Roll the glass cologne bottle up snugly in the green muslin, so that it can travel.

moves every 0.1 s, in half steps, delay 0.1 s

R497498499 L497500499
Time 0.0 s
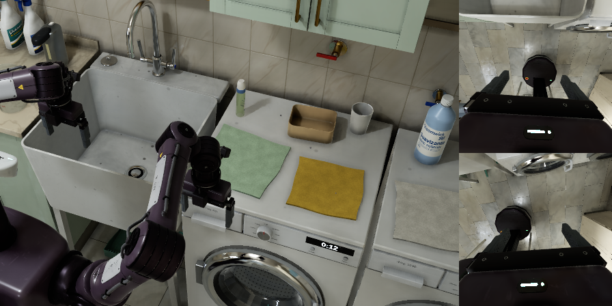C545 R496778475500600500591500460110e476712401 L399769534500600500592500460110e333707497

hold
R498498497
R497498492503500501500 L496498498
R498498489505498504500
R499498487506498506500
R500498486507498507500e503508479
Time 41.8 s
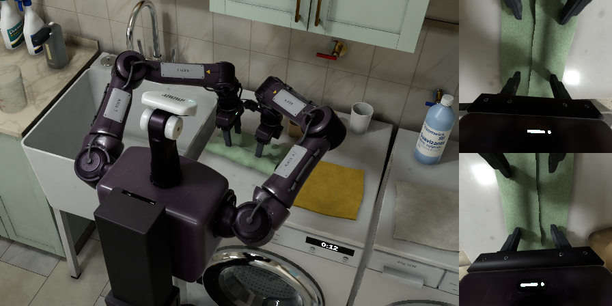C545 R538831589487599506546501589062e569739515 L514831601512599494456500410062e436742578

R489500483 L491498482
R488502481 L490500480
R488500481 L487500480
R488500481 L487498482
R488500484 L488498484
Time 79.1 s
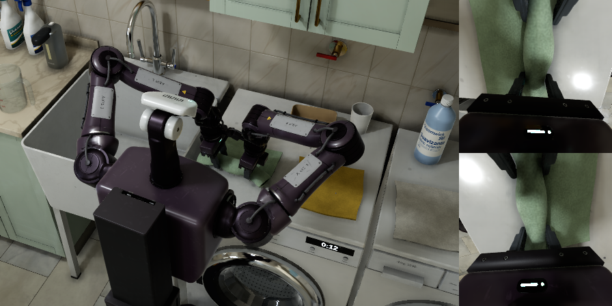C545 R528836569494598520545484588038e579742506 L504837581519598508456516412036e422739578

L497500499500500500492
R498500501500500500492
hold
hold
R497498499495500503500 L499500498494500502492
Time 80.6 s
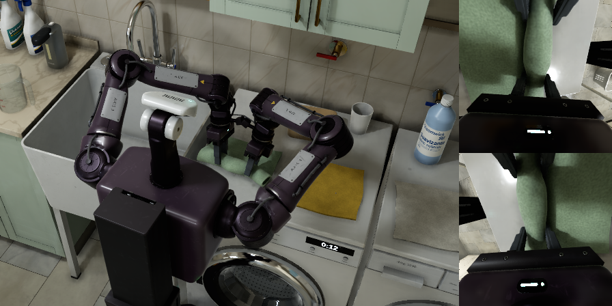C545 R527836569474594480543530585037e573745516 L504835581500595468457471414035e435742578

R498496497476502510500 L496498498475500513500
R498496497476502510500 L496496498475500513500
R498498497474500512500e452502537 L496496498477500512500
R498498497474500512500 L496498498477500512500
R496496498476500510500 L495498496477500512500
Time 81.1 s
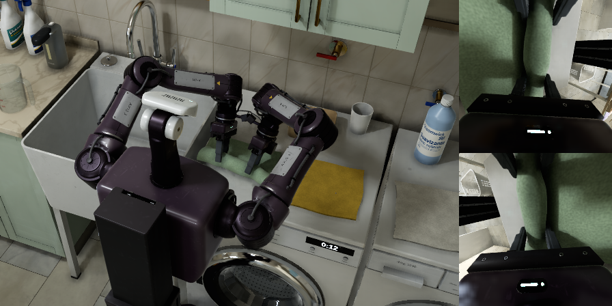C545 R527835568463583459538554575037e562747525 L504835580489584447462447424035e451745574

R496496498481500507500e445500530 L496498498482500509500
R496498498487500506500 L496498498487500506500
hold
R496498498
hold
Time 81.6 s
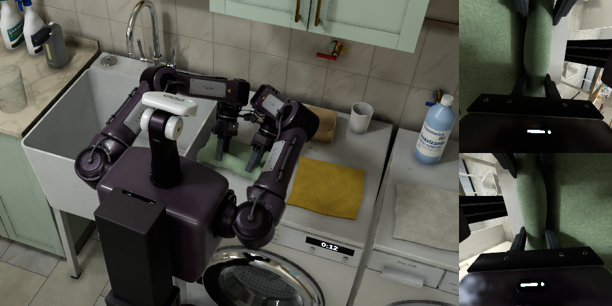C545 R527835568459577451535563569037e554747529 L504834580485577438465438430035e459747570

hold
L497498499500500500515
hold
hold
L498498497
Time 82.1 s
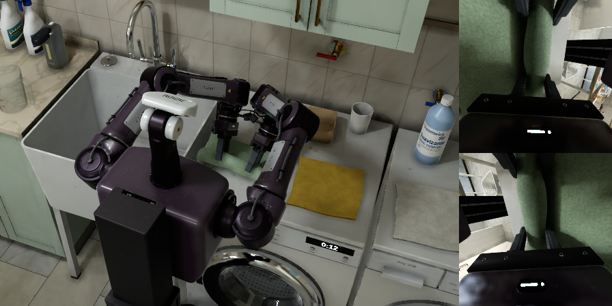C545 R527834568460577451535563569037e554747529 L504834580485577438465438430035e459747570

hold
L497496499
L497496502504500500500
L498494504508500497500
L498492504510500494500
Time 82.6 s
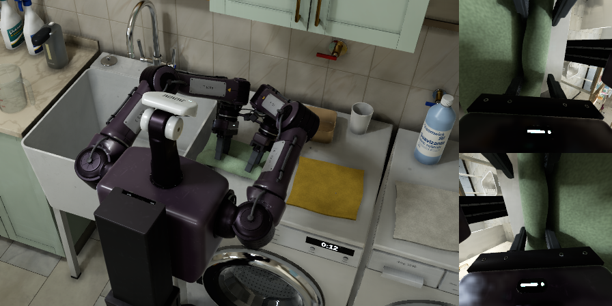C545 R527834568460577451535563569037e554747529 L504833581485579441465440428050e458746570

L499492503514500491500
L498494501
hold
hold
L497500499
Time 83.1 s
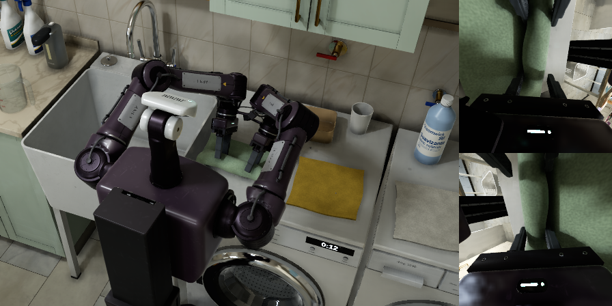C545 R527834568460577451535563569037e554747529 L504832581488583446463445425050e453744572

L497500499502500499516
L496500498508500497500
L496500498515500493500e464490513
L494500499521500489500
L494500499525500487500
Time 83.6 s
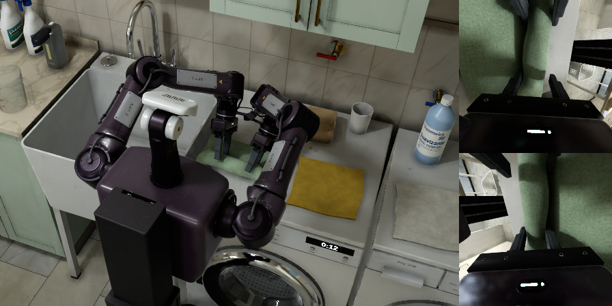C545 R527834568460577451535563569037e554747529 L504832582491587452461453421065e449743574

L496500498526500486500
L498498497528500485500
L498500497529500486500
L498502497528500487500
L498502497526500486500
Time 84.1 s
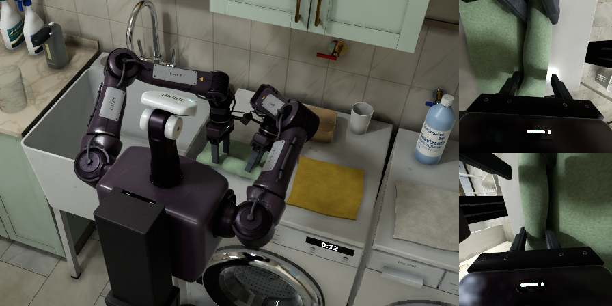C545 R527834568460577451535563569037e554747529 L504833581504598479456483412066e430740578

L499502498526500486500
L497502499526500486500
L499504498528500485500e478490495
L497504499529500486500
L497504499528500487500
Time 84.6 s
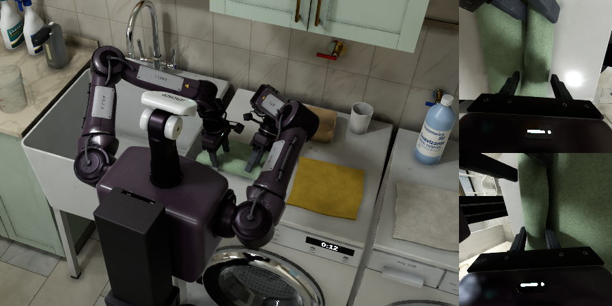C545 R527834568460577451535563569037e554747529 L504834581518598505456513411066e422738577

L497504499526500486500
L497506499526500486500
L498506501521500489500
L500504500516500492500
L500502500510500496500
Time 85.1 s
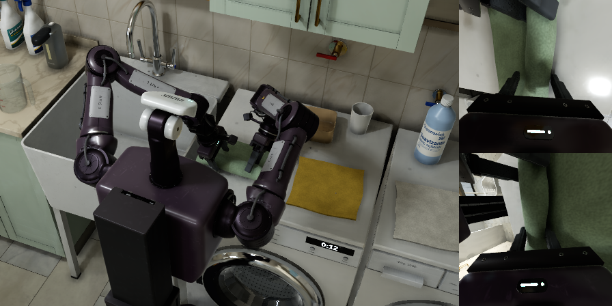C545 R527834568460577451535563569037e554747529 L504835582528593525458535416066e419738577

L497500499503500498500
hold
hold
L498502497
L497504495
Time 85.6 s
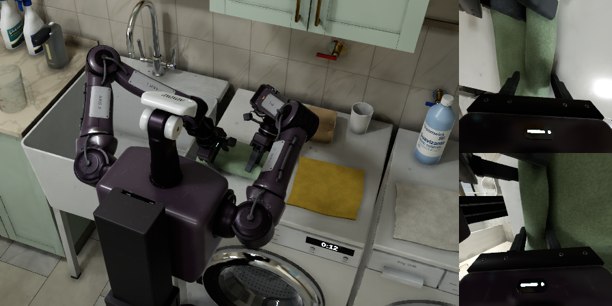C545 R527834568460577451535563569037e554747529 L504835581529592528459538417066e419738577

hold
hold
L497500499
hold
L497500499500500500492
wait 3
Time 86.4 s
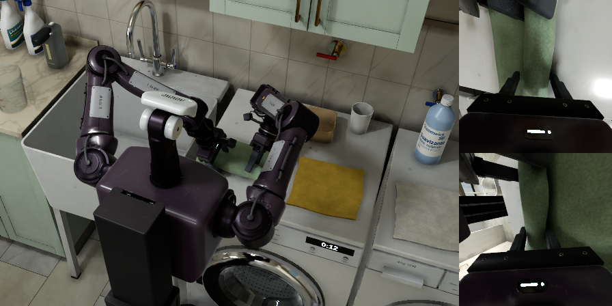C545 R527834568460577451535563569037e554747529 L504836581529592528459538417058e419738577

L499500498500500500492
hold
L497498499500500500492
hold
L497498499500500500492
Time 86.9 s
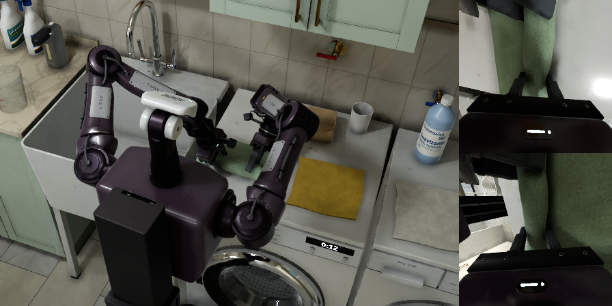C545 R527834568460577451535563569037e554747529 L504836581529592527459538417042e420738577

hold
L500500500502500499492
hold
L497500499
hold
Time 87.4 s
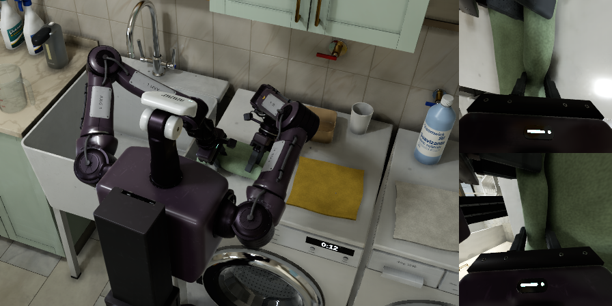C545 R527834568460577451536563569037e554747529 L504836581529592528459538417034e420738577

L497500499499500498492
hold
hold
R497498499500500500515
R497498499500500500513
hold
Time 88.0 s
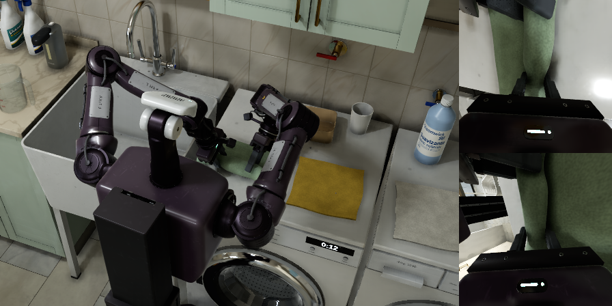C545 R527834569460577451536563569037e554747529 L504836581529592527459538417034e419738577

R498498497
R499498498
hold
R500496500503500498500
R501492502507500496500
